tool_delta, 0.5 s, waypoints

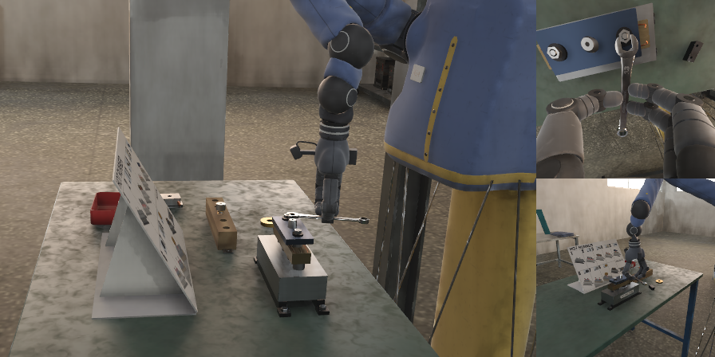R 148 465 1297, 1 100 6, 6 -6 100, 6, tips 0 -16 159, 15 13 161, -15 12 160. Base. Camera 604, 2 29 96, 100 -5 0

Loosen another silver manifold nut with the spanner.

R509506500499501487494t500509495i500491496m500492496 B500500500
